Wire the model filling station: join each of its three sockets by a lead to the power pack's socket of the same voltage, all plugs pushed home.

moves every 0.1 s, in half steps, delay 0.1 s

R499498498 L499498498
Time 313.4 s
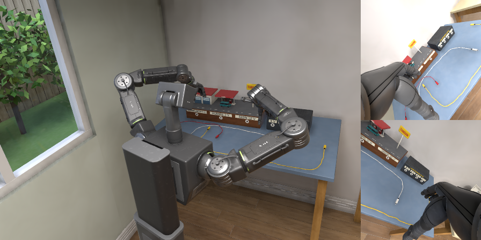C527 R586677576500600500567500575081t513490603i518589604m503589605r489590602l476588586e591646486 L507660620500600500434500425081t513510603i518411604m503410605r489410602l476412586e416619592

hold
Li501500500r500509501l500502501
Lm501500500r500536496l502520506
Li502500500m502500500r502553473l505545497
Lr502543457l506551473
Lr502519463l503531461
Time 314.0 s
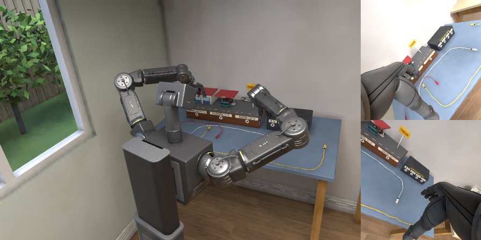C527 R586677576500600500567500575081t513490603i518589604m503589605r489590602l476588586e591646486 L507660620500600500434500425081t513510603i519411604m505410605r490458586l480448588e416619592

Ll501509472
Ll500499487
Lr500499496l501499495
Ll501500497
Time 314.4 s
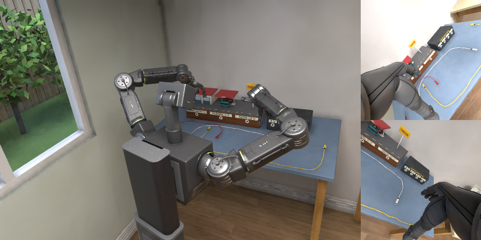C527 R586677576500600500567500575081t513490603i518589604m503589605r489590602l476588586e591646486 L507660620500600500434500425081t513511603i520411604m505410605r491467559l482467552e416619592

Ri501500500r500491501l500498501 Lr500500498
Rm501500500r500464495l502480506 Lr500500499
Ri502500500m502500500r502447472l505455497
Rr502458456l506449473
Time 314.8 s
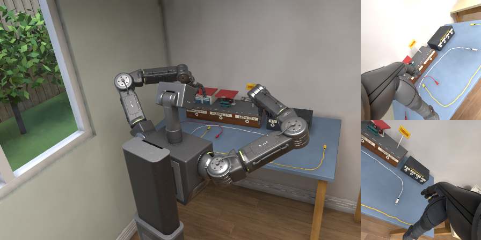C527 R586677576500600500567500575081t513490603i519589604m504589605r489564601l478574591e591646486 L507660620500600500434500425081t513511603i520411604m505410605r492467556l482467550e416619592

Rr502482464l503469461
Rl502491469
Rl500500489
Rr500500496l501500496
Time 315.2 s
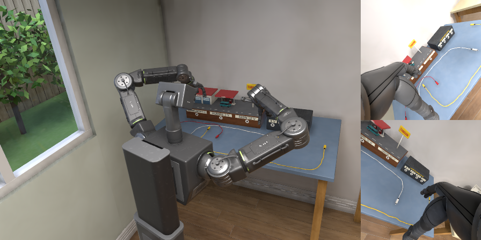C527 R586677576500600500567500575081t513489603i520589604m505589605r491533560l482532554e591646486 L507660620500600500434500425081t513511603i520411604m505410605r492467556l482467550e416619592

R499496498r500500498 L498496496
R499488498r500500498e501490502 L498488496e503490501
R498476496r500500499e501478502 L498476496e503476501
R498462496e501462502 L499462498e503460501
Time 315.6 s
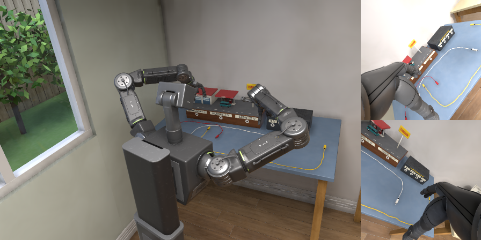C527 R586677576500600500567500575081t513489603i520589604m505589605r492533557l482532551e591646486 L507659620500600500434500425081t513511603i520411604m505410605r492467556l482467550e416619592

R498448496l500501500e501450502 L499448498e503450501
R499436498e499442503 L499436498e504442500
R499428498e497438504 L499428498e504440500
R499430498e499438503 L499432498e504440500
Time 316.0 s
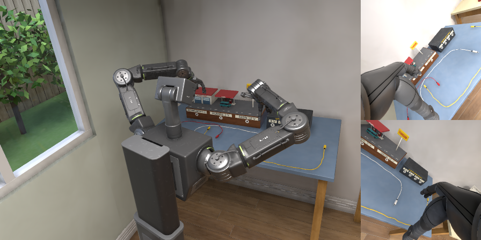C527 R586669576500600500567500575081t513489603i520589604m505589605r492533556l482533550e591637486 L507651620500600500434500425081t513511603i520411604m505410605r492467556l482467550e416610591

R499434498e499440503 L499434498e503440501
R499438498e501440502 L498438496e503440501
R499438498e501440502 L498438496e503440501
R499440498e501442502 L498440496e503440501
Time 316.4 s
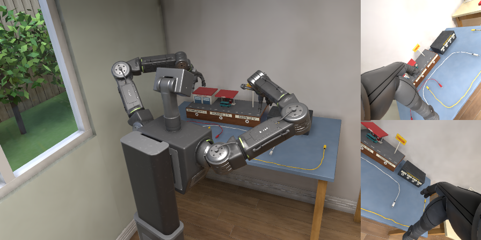C527 R586659576500600500567500575081t513489603i520589604m505589605r492533556l482533550e591628486 L507641620500600500434500425081t513511603i520411604m505410605r492467556l482467550e416601591

R498440496e501442502 L499440498e503440501
R498438496e501442502 L499438498e503440501
R498440496e501442502 L499440498e503440501
R499440498e501442502 L499440498e503440501
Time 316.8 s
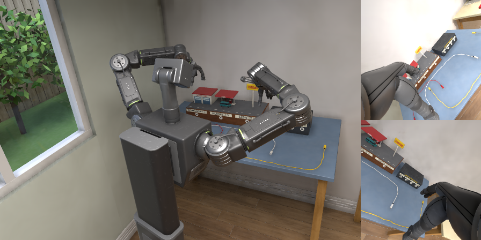C527 R586651576500600500567500575081t513489603i520589604m505589605r492533556l482533550e591621486 L507634620500600500434500425081t513511603i520411604m505410605r492467556l482467550e416594591

R499440498e499442503 L498440496e503440501
R499440498e499442503 L498440496e503442501
R499442498e499442503 L498442496e503444501
R499444498e501444502 L499444498e504444503
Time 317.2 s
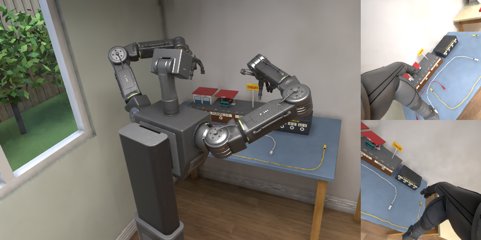C527 R586641576500600500567500575081t513489603i520589604m505589605r492533556l482533550e591610486 L507624620500600500434500425081t513511603i520411604m505410605r492467556l482467550e416583591

R499442498e501444502 L499442498e504442503
R498440496e501442502 L499442498e504440503
R498442496e501442502 L499442498e503440501
R498448496e501444502 L498446496e502442504
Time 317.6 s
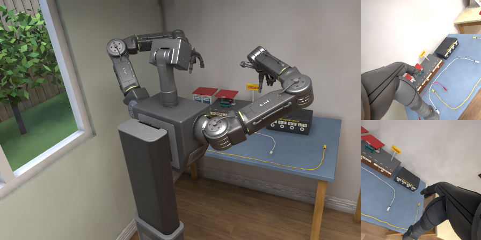C527 R586632576500600500567500575081t513489603i520589604m505589605r492533556l482533550e591601486 L507615620500600500434500425081t513511603i520411604m505410605r492467556l482467550e416574591

R499458498e503450501 L498456496e502448504
R499470498 L498470496
hold
hold
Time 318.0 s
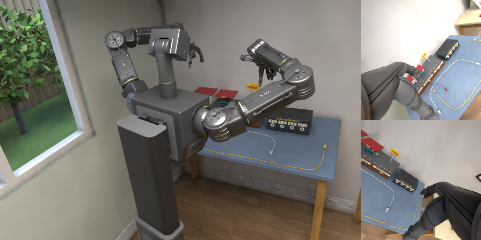C527 R586626576500600500567500575081t513489603i520589604m505589605r492533556l482533550e591595486 L507609620500600500434500425081t513511603i520411604m505410605r492467556l482467550e416568592

hold
hold
hold
R498498496 B502499501
B507497502
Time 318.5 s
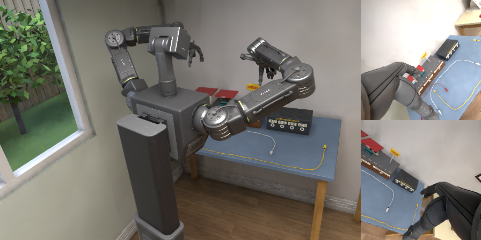C527 R586626576500600500567500575081t513489603i520589604m505589605r492533556l482533550e591595487 L507608620500600500434500425081t513511603i520411604m505410605r492467556l482467550e416568592

B514495505
B522492508
B529489511
B536486514
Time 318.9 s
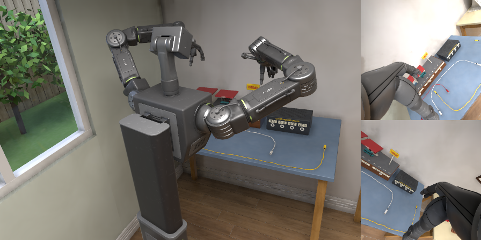C527 R589626580500600500566500576081t513489603i520589604m505589605r492533556l482533550e596595491 L509608622500600500435500424081t513511603i520411604m505410605r492467556l482467550e420568594

B542484516
L501498497 B548482517
B552481519
B555480521
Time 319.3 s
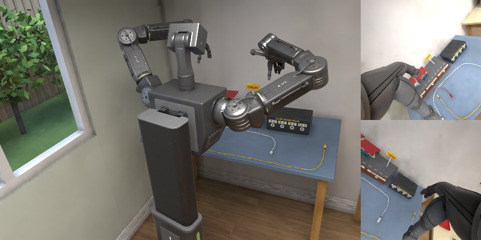C527 R601626594500600500562500578081t513489603i520589604m505589605r492533556l482533550e612595505 L520608633500600500438500422081t513511603i520411604m505410605r492467556l482467550e432568600

B557479521
B559479521
B559479522
B558479522
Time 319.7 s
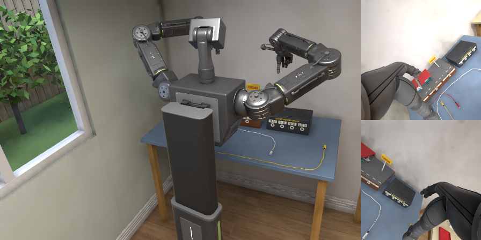C527 R617626613500600500558500582081t513489603i520589604m505589605r492533556l482533550e633595525 L534608648500600500443500418081t513511603i520411604m505410605r492467556l482467550e447568609

B555479521
B552481519
B548482517
B543484516
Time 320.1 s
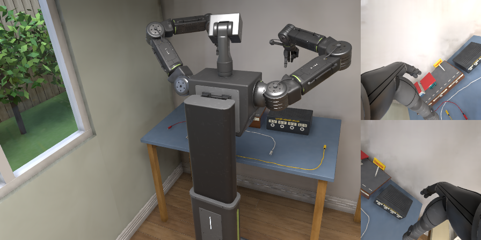C527 R631626634500600500553500585081t513489603i520589604m505589605r492533556l482533550e652595546 L546608663500600500448500415081t513511603i520411604m505410605r492467556l482467550e461568619

B537486514
B530489511
B523491508
B516494506
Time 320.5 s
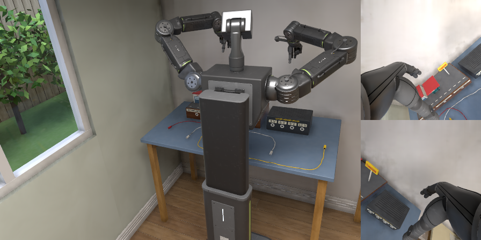C527 R641626649500600500549500587081t513489603i520589604m505589605r492533556l482533550e665595561 L554608674500600500451500413081t513511603i520411604m505410605r492467556l482467550e471568627

B508497503
hold
hold
hold
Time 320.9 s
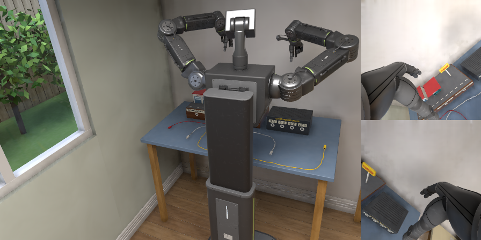C527 R643626652500600500548500588081t513489603i520589604m505589605r492533556l482533550e668595566 L556608677500600500452500412081t513511603i520411604m505410605r492467556l482467550e473568629

hold
hold
hold
hold
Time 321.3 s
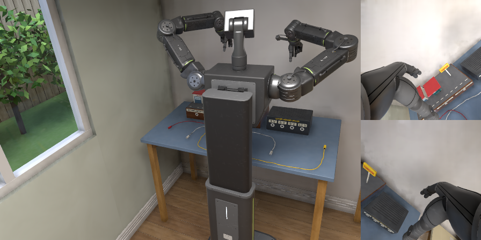C527 R642626652500600500548500588081t513489603i520589604m505589605r492533556l482533550e668595566 L556608677500600500452500412081t513511603i520411604m505410605r492467556l482467550e474568629

hold
R515530473502516499500t500501500i500497501m500499500e506494478 L465538495499494498500t500499500i500503501m500501500
R534564451502530501500t500506501i500491501m500493500e512486453 L434582499499488498500t500494501i500509501m500507500
R552596430502544501500t500512501i500486501m500488500e514480438 L407620502499484498500t500488501i500514501m500512500
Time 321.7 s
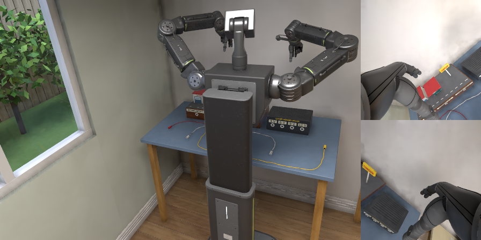C527 R643628651500600500551500586081t513490603i520587605m505589605r492533556l482533550e669594563 L554611677500600500453500412081t513510603i520413605m505411605r492467556l482467550e470570629

R557608420502550501500t500515501i500488500m500488500e512478437 L395638503499482498500t500485501i500512500m500512500
R558612414502552501500t500513500i500490500m500488500e509480442 L391644503499482498500t500487500i500510500m500512500
R559610413501552502500t500512500i500489500m500488500e511498449 L390644501499482498500t500488500i500511500m500512500
R554600423501546502500t500513500i500489500m500488500e514514461 L401632500499484498500t500487500i500511500m500512500
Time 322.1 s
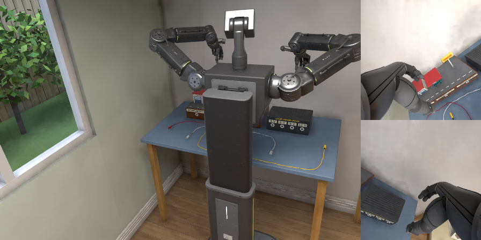C527 R651642641499600502568499573056t513505605i520573606m505575605r492533556l482533550e670592556 L541628678501600500461500408056t513495605i520427606m505425605r492467556l482467550e459580629

R546590434501542502500t500507500i500493500m500491500e515526473 L415616498499484498500t500493500i500507500m500511500
R541582443501536502500t501512498i500496499m500495499r500500499l500500499 L427604499499486498500t501489498i500505499m500505499r500500499l500500499e444624484
R539592446498532507500t500501500i500497500m500497500 L434610499500480500500t500499500i500503500m500502500r500499500l500499500e462568475
R542608447494526516500t500502500i500497500m500498500 L434624501500472500500t500498500i500503500m500502500l500499500e478514471
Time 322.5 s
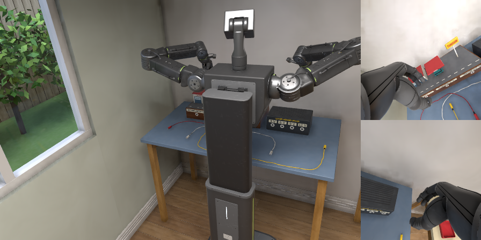C527 R658656631499600503583499555032t513517604i520562605m505563605r492533556l482533550e672595550 L526647679504600500469501405032t513483604i520438605m505438605r492467555l482467550e446603628

R542624447492522523500t501517495i499489497m500489497r500501498l500500499 L442638501500458500500t501483496i499511498m500511497r500500499l500500499e490522492
R542634449491522527500t499500500i500499500m500499500r500501500l500500501 L457646503499446498500t499500500i500501500m500501500r500501500l500501500e497574519
R540638450494528522500t499496501m500501501r500500501e520572480 L474650511493444498500t499504501i500497500m500498501
R538640448498538515500e514570492 L489654520485446498500r500500501
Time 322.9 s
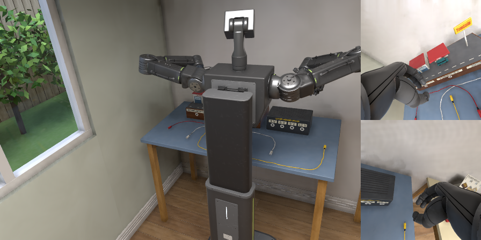C527 R664674623489599500589510544015t513528602i519554604m505556604r492534554l482533549e676603546 L518667679505600500486501401015t513473603i519446604m505445604r492466555l482467549e444608626

R536634449500544506500 L496648524485446498500e528680536
R534624451502546501500i500501500e507566502 L501640520489442497500e541666528
R533618454502544499500e505568505 L505632517495438497500e549616536
R531614454504544499500 L507628517499436498500e559570550
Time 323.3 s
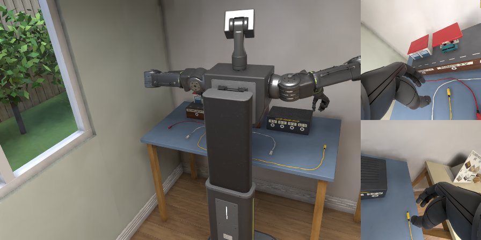C527 R670694617483598502596516525027t512519604i520559605m505559605r492534556l482533550e678613546 L517689683508600495514494401028t512481605i520440605m505440605r492467556l482468550e447632632

R532614456504544499500 L507626519502434499500e567536565
R532620456504546499500e499574511 L503630520504430499500e578520572
R531626454503548497500 L499638521504428501500e588522574
R526616458502550493500 L498630517507428504500e605510581
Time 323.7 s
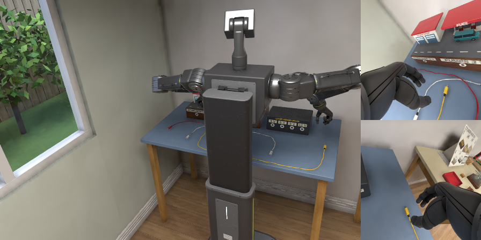C527 R674712611484598508599516502028t512519604i520560605m505559605r492534556l482533550e678623547 L518709686511599497547492412029t512481605i520440605m505440605r492467556l482468550e456641640

R521598463500550485500 L499612513511432509500e621492587
R513584472499548482500 L497594511514434515500e633488584
R508576477498542484500 L495582512514444515500e623500564
R506574484499534488500 L494578510511454511500e600518539
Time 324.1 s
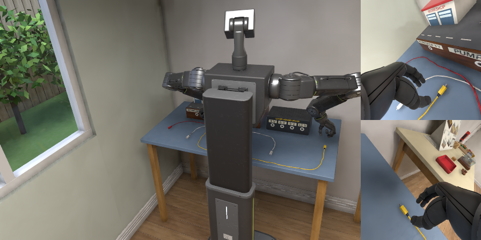C527 R678728605491599511597511477028t512519604i520560605m505559605r492534556l482533550e676633551 L519728688509600504575496434029t512481605i520440605m505440605r492467556l482468550e472642652

R501560489497530488500 L497566505506468507500
R498542494493532483500 L498548501503480503500
R495524497493528483500 L499528498
R496510499494518487500
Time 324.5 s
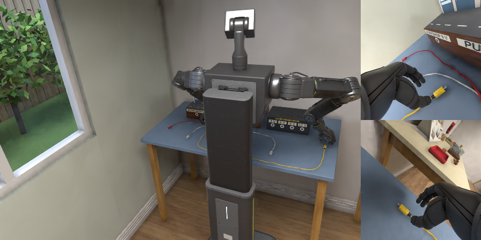C527 R680739603500599510591504460028t512519604i520560605m505559605r492534556l482533550e673641558 L518739690502599510587503451029t512481605i520440605m505440605r492467556l482468550e485645657

hold
hold
hold
hold
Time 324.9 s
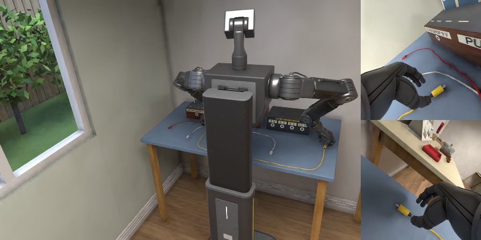C527 R679740603506600508588498452028t512519604i520560605m505559605r492534556l482533550e671643562 L518740690502599510588503453029t512481605i520440605m505440605r492467556l482468550e486646657

hold
hold
R498498499
R497498497 L497498497
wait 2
R499498498
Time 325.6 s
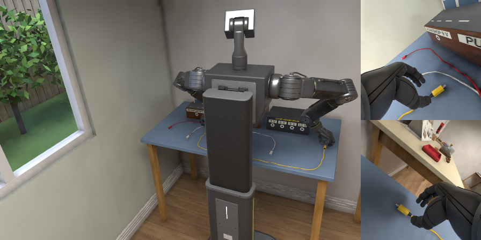C527 R679740603506600508588498452028t512519604i520560605m505559605r492534556l482533550e671643562 L518740690502599510588503453029t512481605i520440605m505440605r492467556l482468550e486646657

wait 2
R502512506 L506512507
R504528514 L510526514
R505538517 L513536519
R507538517 L512536520
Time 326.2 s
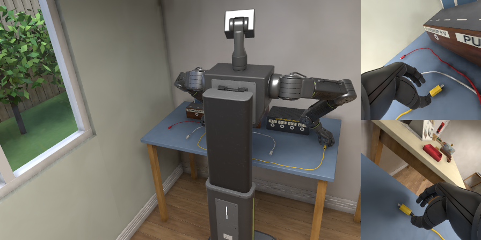C527 R680742604506600507588498452028t512519604i520560605m505559605r492534556l482533550e671644563 L519743691502600510588503453029t512481605i520440605m505440605r492467556l482468550e488647657

R504532514 L510530514
R502524508 L504524507
R501516504 L501516504
hold
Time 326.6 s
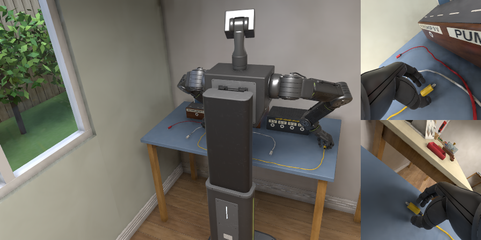C527 R680747607506600507588498452028t512519604i520560605m505559605r492534556l482533550e668648566 L520747693502600510588503453029t512481605i520440605m505440605r492467556l482468550e492651657

hold
hold
L499500498
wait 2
R499500498t500505500i500495500m500495500 Lt501494500i500504500m500505500
R500500500
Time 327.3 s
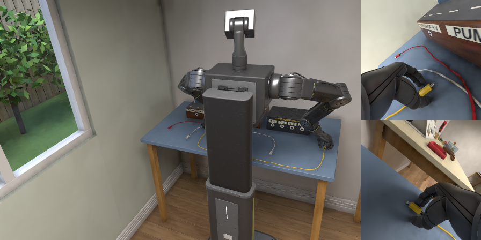C527 R681748607506600508588498453028t512519604i520559605m505559605r492534556l482533550e668649566 L520748694502599510588503453028t512481605i520440605m505440605r492467556l482468550e492652656

Rt500505500i500495500m500495500 Lt500494500i500504500m500505500
R500500500t500504500i500495500m500495500 L499500498t500495500i500504500m500505500
Rt500504500i500495500m500495500 Lt500495500i500504500m500505500
Rt500504500i500495500m500495500 Lt500495500i500504500m500505500
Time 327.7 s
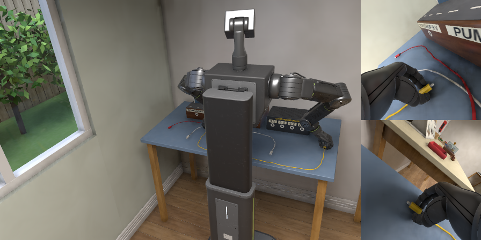C527 R681748607507600508588498452016t512525604i520553605m505553605r492534556l482533550e667649566 L520748694502599510588503453017t513475605i520445605m505446605r492467556l482468550e492652656

Rt500505500i500494500m500495500 Lt500495500i500504500m500505500
Rt500503499i500498499m500498499 Lt500500499i500504500m500500499
Rt501509497i499496498m500496498r500500499l500500499 Lt500495498i500501499m500502498
Rt502515494i499494497m500494496r500500497l501500498 Lt501488496i499503499m500505498r500500498l500499499
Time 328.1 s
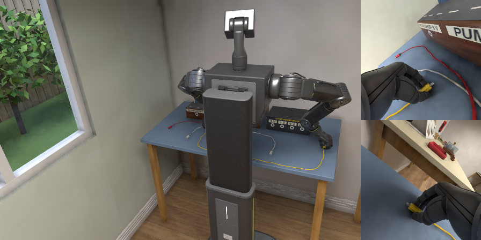C527 R681748607507599508588498452011t512526605i520549606m505550606r492534556l482533550e667649566 L520748694502599510588503453011t513473605i520449606m505449606r492467556l482468550e493652656

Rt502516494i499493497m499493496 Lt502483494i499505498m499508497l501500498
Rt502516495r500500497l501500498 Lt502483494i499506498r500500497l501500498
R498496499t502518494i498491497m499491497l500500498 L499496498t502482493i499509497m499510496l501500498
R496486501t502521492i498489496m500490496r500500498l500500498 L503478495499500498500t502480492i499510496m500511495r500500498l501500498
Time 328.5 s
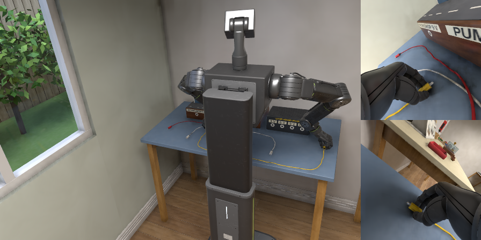C527 R681749607506600507588498453009t513528604i520550605m505550605r492534553l482533548e667649566 L521748694502599510588503453009t513470604i520448605m505449605r492467554l482467548e493652656

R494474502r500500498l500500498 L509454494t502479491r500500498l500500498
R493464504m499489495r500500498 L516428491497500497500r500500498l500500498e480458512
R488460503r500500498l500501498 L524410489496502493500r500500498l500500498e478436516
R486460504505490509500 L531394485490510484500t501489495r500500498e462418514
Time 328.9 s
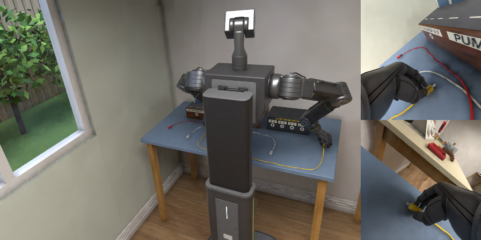C527 R680745608506599508588498453008t512528604i521549605m505549605r492533550l482533546e669647565 L522742693503600509588502453000t514459600i519454603m505456602r492467551l482467545e489647658

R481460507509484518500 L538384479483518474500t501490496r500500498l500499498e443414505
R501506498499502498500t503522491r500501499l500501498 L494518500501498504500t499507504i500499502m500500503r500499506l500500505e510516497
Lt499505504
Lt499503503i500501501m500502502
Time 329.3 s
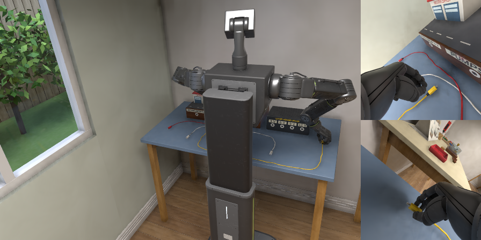C527 R678741609501599510590503456008t512528604i521549605m504549605r492534549l482534544e671644563 L526730691511599504585493449000t514460602i520453604m505456603r492467551l482467545e485639659

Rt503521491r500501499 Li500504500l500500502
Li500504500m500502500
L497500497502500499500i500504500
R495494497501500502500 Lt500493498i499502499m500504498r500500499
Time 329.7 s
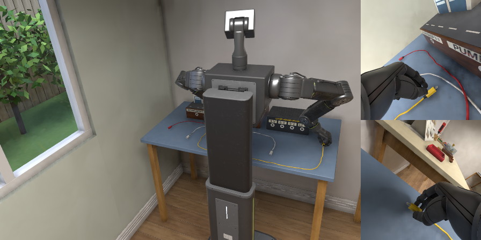C527 R680744608507599508588498452008t512528604i521549605m504549605r492535548l482535543e669647565 L523739693504600508588500452000t513464605i520455605m505457606r492466556l482467550e489645658

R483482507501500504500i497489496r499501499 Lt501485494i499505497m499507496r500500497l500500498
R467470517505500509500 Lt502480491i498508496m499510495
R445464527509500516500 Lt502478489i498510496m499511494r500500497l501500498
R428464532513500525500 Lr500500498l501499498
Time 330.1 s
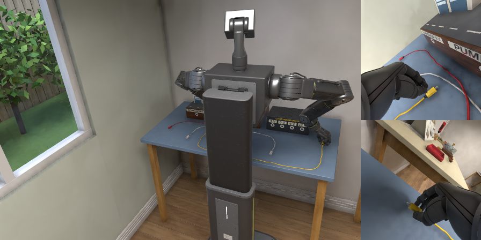C527 R677741609504600509588500452008t513529604i520549605m504549605r491536547l482535543e670645565 L523739693504600509588500452000t514460604i520455605m506460605r492466553l482467548e489645658

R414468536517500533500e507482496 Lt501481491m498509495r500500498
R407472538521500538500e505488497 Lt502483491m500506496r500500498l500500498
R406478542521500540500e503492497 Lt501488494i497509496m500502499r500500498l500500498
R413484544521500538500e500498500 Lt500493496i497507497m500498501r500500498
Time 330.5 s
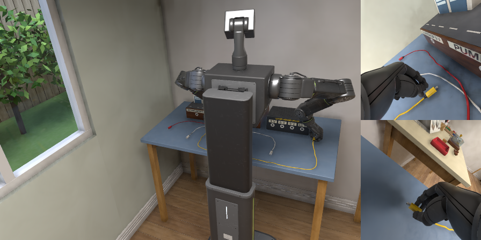C527 R664737615489598517586518453008t513529604i520549605m504549605r491536547l482535543e671643564 L523739693504600509588500452000t514456602i521455605m505466601r492466551l483467546e489645658

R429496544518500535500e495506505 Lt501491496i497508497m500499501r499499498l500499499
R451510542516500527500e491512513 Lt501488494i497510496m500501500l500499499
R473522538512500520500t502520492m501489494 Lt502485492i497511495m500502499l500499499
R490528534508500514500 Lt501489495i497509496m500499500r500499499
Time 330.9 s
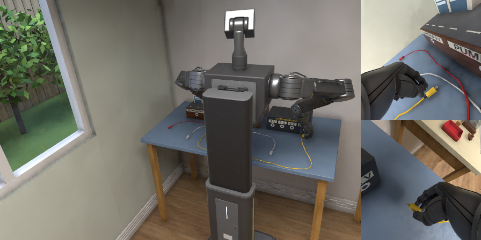C527 R653736622472593526582537455008t513529604i520549605m504549605r491536547l482535543e670644565 L523739693504600509588500452000t514456602i521454606m504466601r491465549l482466544e489645658

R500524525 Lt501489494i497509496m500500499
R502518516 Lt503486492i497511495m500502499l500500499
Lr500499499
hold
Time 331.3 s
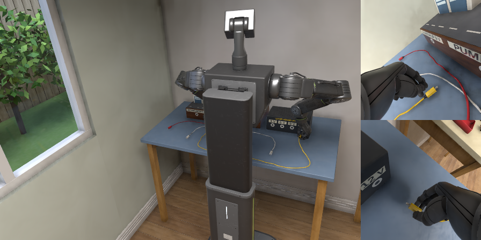C527 R653740626468591528580542456008t513528604i520549605m506549605r491536547l482535543e668646567 L523739693504600509588500452000t513455602i520454605m504466600r492464548l482465543e489645658

hold
hold
L493516498501496502500t502488494i498510496m500501500
L485532498503494503500t501499498i499503498m501493502r500500501l500500501
L483544498503492505500t500516502i501492500m501481504r500502505l501501505
